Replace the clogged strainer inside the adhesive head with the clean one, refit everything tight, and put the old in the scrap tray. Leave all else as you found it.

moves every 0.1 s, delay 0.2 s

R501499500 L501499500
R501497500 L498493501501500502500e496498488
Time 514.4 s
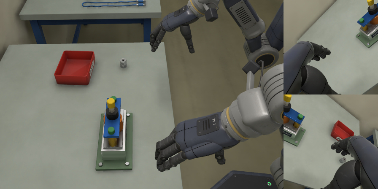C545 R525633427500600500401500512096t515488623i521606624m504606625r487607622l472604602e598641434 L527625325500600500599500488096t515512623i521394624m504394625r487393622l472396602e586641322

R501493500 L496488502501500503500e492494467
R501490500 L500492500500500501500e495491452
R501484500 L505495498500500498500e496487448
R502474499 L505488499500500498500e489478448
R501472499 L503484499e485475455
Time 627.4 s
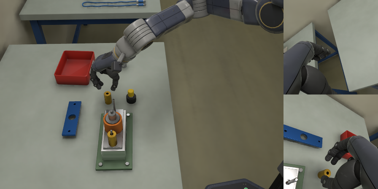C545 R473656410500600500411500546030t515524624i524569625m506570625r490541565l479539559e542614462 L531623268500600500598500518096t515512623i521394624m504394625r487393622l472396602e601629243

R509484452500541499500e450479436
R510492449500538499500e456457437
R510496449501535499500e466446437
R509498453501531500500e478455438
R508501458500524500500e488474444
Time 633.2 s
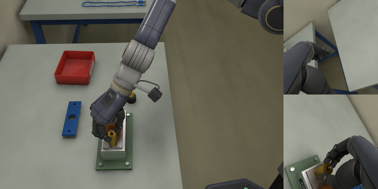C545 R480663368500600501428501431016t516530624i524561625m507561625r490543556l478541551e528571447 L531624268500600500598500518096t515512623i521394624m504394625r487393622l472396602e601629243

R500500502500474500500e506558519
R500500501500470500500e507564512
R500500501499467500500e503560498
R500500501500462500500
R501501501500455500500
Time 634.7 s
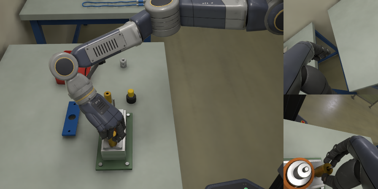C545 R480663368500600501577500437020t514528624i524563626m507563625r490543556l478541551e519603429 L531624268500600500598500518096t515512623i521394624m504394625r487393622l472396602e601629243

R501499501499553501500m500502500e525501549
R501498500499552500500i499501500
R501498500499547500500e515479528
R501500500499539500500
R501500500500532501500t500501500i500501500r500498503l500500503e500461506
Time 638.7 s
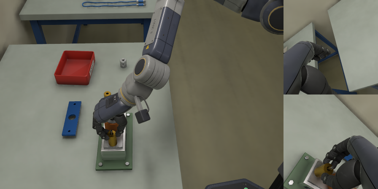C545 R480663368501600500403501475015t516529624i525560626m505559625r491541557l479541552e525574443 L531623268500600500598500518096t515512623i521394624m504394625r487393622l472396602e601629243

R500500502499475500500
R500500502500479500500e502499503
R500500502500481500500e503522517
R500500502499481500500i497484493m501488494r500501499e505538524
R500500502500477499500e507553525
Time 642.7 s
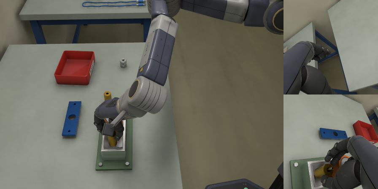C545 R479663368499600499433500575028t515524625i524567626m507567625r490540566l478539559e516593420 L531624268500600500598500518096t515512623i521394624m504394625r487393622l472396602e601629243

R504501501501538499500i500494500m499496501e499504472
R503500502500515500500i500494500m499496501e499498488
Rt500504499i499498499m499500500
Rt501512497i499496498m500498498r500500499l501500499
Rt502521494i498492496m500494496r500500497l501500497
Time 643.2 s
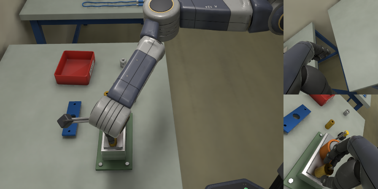C545 R480663369500600500492500600021t515524625i524560626m506561626r490540566l478539559e515594409 L531624268500600500598500518096t515512623i521394624m504394625r487393622l472396602e601629243

Rt503530490i497486495m500489495
Ri497485495r500500497
R500499502500486500500i497484494m499489495r500500497l501500497
R500499502500464500500t501519494i498488496m500493497e500486520
R500499502499450500500m500493497r500500497 Le502498500
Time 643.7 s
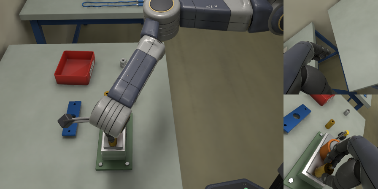C545 R480663368500600500489500599016t515529624i523560626m506560624r490540563l479539557e515594410 L531624268500600500598500518096t515512623i521394624m504394625r487393622l472396602e601629243

R500499502500447500500t502521493m500493497r500500497l500500498
R500500502500447500500t502524492i498487495m499491496l500500498
R500500502500447500500t503527490i498486494r500501498l500501498e512485544
R500499502500447500500t503528489i498485494m500490495
R500499502500447500500r500501499l500501499e519486545
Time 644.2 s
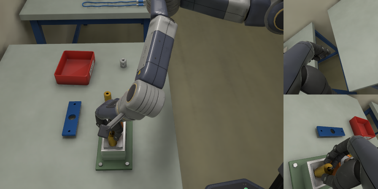C545 R479663368500600500413500549016t515528624i524559625m505559624r491540558l479539553e518584430 L532624268500600500598500518096t515512623i521394624m504394625r487393622l472396602e601629242

R500500502499448500500r499501499l500501499
R501500501499451500500e517487528
R501500501500457500500e512476513
R501500502499467500500t502526490m499489495r500501499l500501499
R501500502499475500500
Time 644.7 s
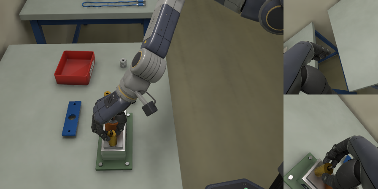C545 R480663368500600501411501455015t515530624i526560625m506561624r490541557l479541551e527575447 L531623268500600500598500518096t515512623i521394624m504394625r487393622l472396602e601629243

R500500502500478500500
R500500502500479500500t504526491m500488495r500502499e503525513
R500500501500476500500e505547519
R500500501500472500500e506560515
R500500501499470499500e505561505
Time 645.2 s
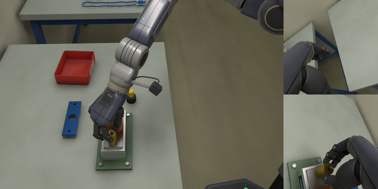C545 R480663368500600501442500418015t514530624i526560625m506560624r490543556l478542551e529583453 L531623268500600500598500518096t515512623i521394624m504394625r487393622l472396602e601628243

R500499501499468499500e501554493
R501500501500461500500
R501500501500453500500
R501500501500449500500
R501500501500447500500
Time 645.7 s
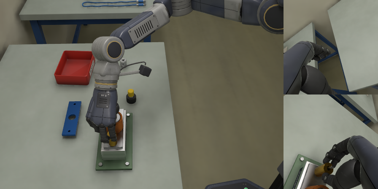C545 R480663368500600500505500400015t515530624i526560625m506561624r490543555l478542551e527606447 L531623268500600500598500518096t515512623i521394624m504394625r487393622l472396602e601628243

R501500501501446500500e474485441
R501500501501449500500t503521493i496487495m499490495
R501499501500469500500t501508498i498495498m500496498
R501499501500494501500t500499500i500501500m500501500
R501500502501520501500t500498500i501502500m500503500e505501522
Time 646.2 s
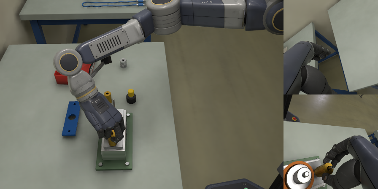C545 R480663368501600499585499447016t515529624i525560625m506560624r490543556l478542551e517602421 L531624268500600500598500518096t515512623i521394624m504394625r487393622l472396602e601629242

R500500502501542500500t500497500i501503500m500504500
R500500502500552500500t500497500i500504500m500504500e520508554
R500500501500554501500t500497500i500504500
R500499500499553500500t500499500e524499545
R500498499499551500500i500501500e520485536
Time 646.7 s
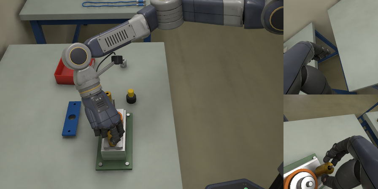C545 R480663368500600501539501408025t515526624i526565626m506566625r490543555l478542551e525605444 L531624268500600500598500518096t515512623i521394624m504394625r487393622l472396602e601629243

R501499499499544501500i499502500r500499502l500499501e512468525
R501499499499534501500t500501500i498501500r500498506l500498505e503455511
R501499501499529500500m500501501r500498505l500498504e497447497
R501500501500528500500r500498507l501499506
R501500501500526501500
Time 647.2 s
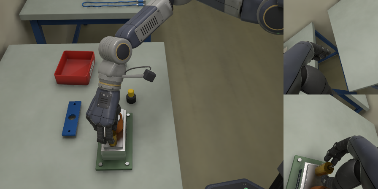C545 R479663368500600500465500406027t515525624i525567626m506566625r490542558l478541552e530592454 L531623268500600500598500518096t515512623i521394624m504394625r487393622l472396602e601629242

R501499500499523501500r500499504l501500504e495467481
R502499500499521500500l500500502
R502499501500521499500r500500502
R501499501500523500500r500500501
R500500500500531500500e492513493
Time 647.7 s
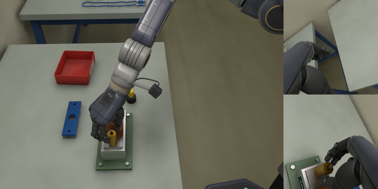C545 R480663368500600500424500435027t515526624i524567626m506567625r490540565l479539559e527569445 L531623268500600500598500518096t515512623i521394624m504394625r487393622l472396602e601629243

R500499500500539500500
R500499500500545501500e484515475
R501500501500550501500e482511465
R501499501500553500500
R501499500500554499500t501501500e484516456
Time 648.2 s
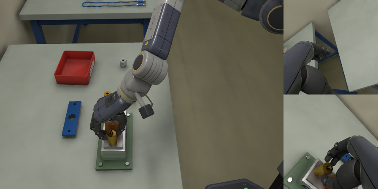C545 R479663368500600499400500500027t514525624i524567626m506567625r490540566l478539559e521576436 L531623268500600500598500518096t515512623i521394624m504394625r487393622l472396602e601629243

R502500500501554499500
R502500501501553500500t502502500e491518459
R502501501500553499500t501501500i500494500m500495500
R502500501500554499500e497520466
R503501501500541499500i500494500m500495500
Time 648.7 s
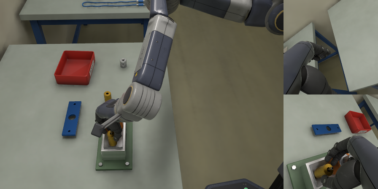C545 R479663368499600499448500585027t515525625i524567626m506567625r490540566l478539559e515586414 L531624268500600500598500518096t515512623i521394624m504394625r487393622l472396602e601629242

Ri499494500m500495500
R502500502500503500500i500494500m500499500
R502500501
Rt500512497i499495498m500496498r500500499
Rt501521494i498492496m499491496r500500497l500500497
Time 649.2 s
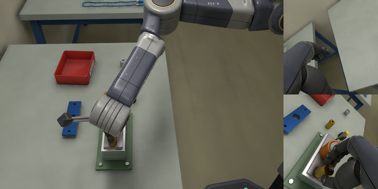C545 R480663369500600500493500600020t515524625i524559626m506561626r490540566l478539559e515590408 L531624268500600500598500518096t515512623i521394624m504394625r487393622l472396602e601629243

Rt502525492i497490495m499489495l501500497
R501499501500487500500t501520494m499491496r500500497
R501499501500465500500r500500497l501501498e501485519
R501499502500451500500r500500497l500501498
R501499502500448500500r500500497l500500498e505480535
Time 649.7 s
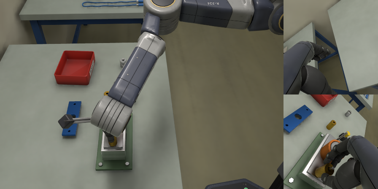C545 R480663368500600500484500599016t516528624i524559625m506560625r490540563l479540556e515589409 L531624268500600500598500518096t515512623i521394624m504394625r487393622l472396602e601629243

R500499502500447500500t500521493i498488496m500490496r500500497l500500498
R500499502500447500500t501524492i498487495m500489495l500501498e511482542
R501499502500447500500t501527490i497485494m500488494r500501498l500501498
R501500502500447500500l500501498e517487543
R501500502500449500500r500501498
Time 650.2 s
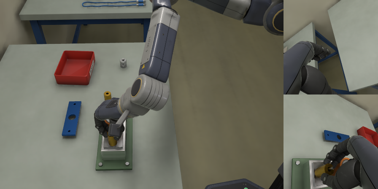C545 R479663368500600500405500532016t516528624i525559625m505559625r490540559l479541553e519577432 L531623268500600500598500518096t515512623i521394624m504394625r487393622l472396602e601629242

R501500503500454500500r499501499e517488530
R501500503499459499500
R500500503499468500500t500525491r499501499e508480504
R500500503499476500500e504486499
R500500503500479500500
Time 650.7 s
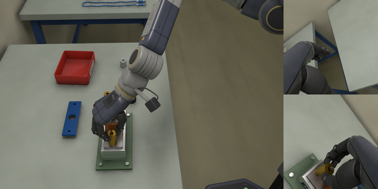C545 R480663368501600500415501447016t516529624i524560625m506560625r490541557l478541551e527569444 L531624268500600500598500518096t515512623i521394624m504394625r487393622l472396602e601629243

R499500503500481501500t500525491r500502499e503519515
R499500503500481500500e504538523
R499500503500477500500e506553524
R499500502500473500500e507563518 Le499501500
R499500502500471500500e505562507
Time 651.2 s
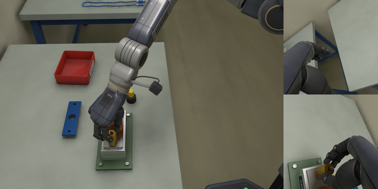C545 R480663367500600500443500417016t516529624i524559625m506560625r490543556l478541551e529581453 L532623268500600500598500518096t515512623i521394624m504394625r487393622l472396602e601629243

R499499502500468500500e501555494
R499500502500460499500
R499500502500452499500
R499500502500448500500
R499500502500447500500e474495448
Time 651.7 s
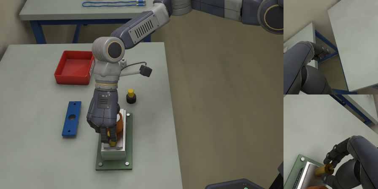C545 R480663368500600500507500400016t516529624i524559625m506560625r490543556l478541551e527605447 L532623268500600500598500518096t515512623i521394624m504394625r487393622l472396602e601629243

R500500502500447500500e474486442
R500499501500451500500t499519494i498488496m500490496
R499499501500471499500t500507499i499496499m500497499
R499499501500496499500t500499500i500501500m500501500
R500500501501523500500t500498500i499502500m500502500e507502524
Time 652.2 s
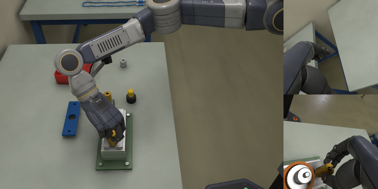C545 R480663368500600500585500447016t516529624i525560626m506560625r490543556l478541551e517602421 L531624268500600500598500518096t515512623i521394624m504394625r487393622l472396602e601629243

R500501501501544501500t500497499i499503499m500503499
R500500502500552500500t500496500m500503500e522507556
R500499502499554500500t500497500i500502500
R500499501499554500500t500499500i500501500e524497545
R500499500499552500500t500501500e519484535
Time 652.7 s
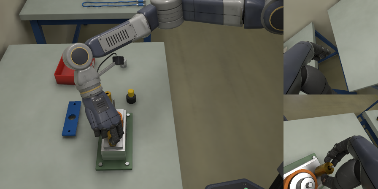C545 R480663368499600501547501412023t516526624i524564625m506564625r490543556l478541551e522604438 L531624268500600500598500518096t515512623i521394624m504394625r487393622l472396602e601629243

R501499500499543500500e512475523
R501499501499535500500i500501500m500501500r500499501l500500501
R500499501499531500500i500502500m500502500r500498504l500500503e501468505
R500500501500529500500t499501500r500499504l500499503
R501500501500527500500r500497504l501497504e494462489
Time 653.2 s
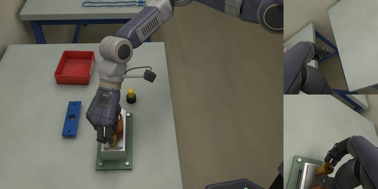C545 R480663368500600501463501407025t516525624i524565625m506565625r490543556l478542551e530594455 L531623268500600500598500518096t515512623i521394624m504394625r487393622l472396602e601629243

R502499500499526500500m501501500r500499505l501498504
R502499500500526500500r500499505l500500503
R501499500500527500500t500500501r500500504l500501503
R500499501500534500500l500500502
R500499501500541501500r500500502e487513482
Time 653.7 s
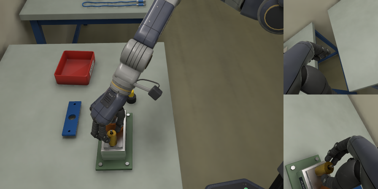C545 R480663368501600500422501438026t515526624i524567625m506567625r490540563l479539557e528578451 L531623268500600500598500518096t515512623i521394624m504394625r487393622l472396602e601629243

R500499501500546501500r500500501
R500499500500550500500l501500501e480512463
R501500500500553500500
R501500500501554500500e483515452
R502500501501554500500
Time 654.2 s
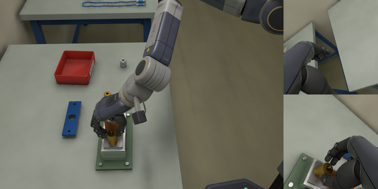C545 R479662368500600499402500522027t515525625i524567625m507567625r490540566l479539559e519587434 L531623268500600500598500518096t515512623i521394624m504394625r487393622l472396602e601628243

R502500501501553499500t500503499i500499500m500499500e491517455
R502501501500553499500i500495500m500495500
R502500501500554499500e498516463
R503500502500539499500t501501500i500495500m500495500
Rt501500500i500494500m500495500
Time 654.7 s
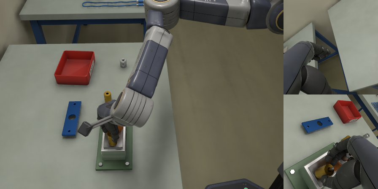C545 R479663368499600499469500595023t514526624i524565626m507564625r490540566l479539560e515596412 L531624268500600500598500518096t515512623i521394624m504394625r487393622l472396602e601629243

Rm499500500
Rt500502500i500499500m500499500
R501500500t501514497i499496498m499495498r500500499l500500499
Rt502523494i498492497m500491496r500500497l500500497
Rt501514496i498494497m500494497
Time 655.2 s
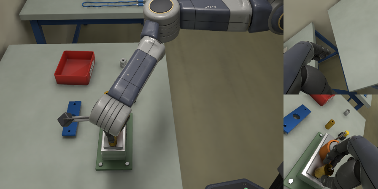C545 R480663369500600500492500600021t515525625i524560626m506562625r490540566l479539560e515597409 L531623268500600500598500518096t515512623i521394624m504394625r487393622l472396602e601629243

Rt501515496i498493498m500493497r500500497
R501500502500495500500t502519494i498490497m499490496r500500497l501501498
R501500502500475500500l501501498
R500499502500456500500m499491496r500500497l501501498e501486528
R500499502500448500500t501522493i498490496m500491496r500500497l500500498
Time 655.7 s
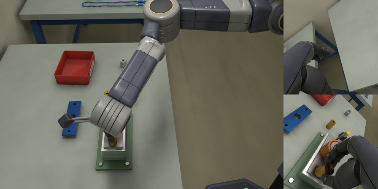C545 R480663368500600500489500599018t515528624i524560625m506561625r490540562l479540556e515597410 L531624268500600500598500518096t515512623i521394624m504394625r487393622l472396602e601629243

R500500502500447500500t501525491i498488495m500490495l500500498e505483538
R500500501500447500500t501527490i498487495m500489495r500501497l500500498e509481540
R500499501500447500500l500501498
R500500501499447500500t500527490e518487547
R500500501499448500500r500501499l500501499
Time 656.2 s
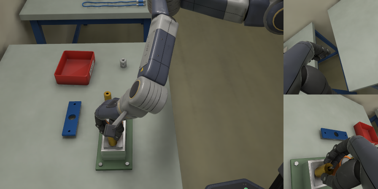C545 R480663368500600500408500539016t516529624i524559625m506560625r490540558l479540553e519586434 L532624268500600500598500518096t515512623i521394624m504394625r487393622l472396602e601629243

R501500501500450500500e519487534
R501501501500453499500e515479521
R501500502499461500500t500526490r499501499e510478510
R501500502499471500500
R500500502499476500500
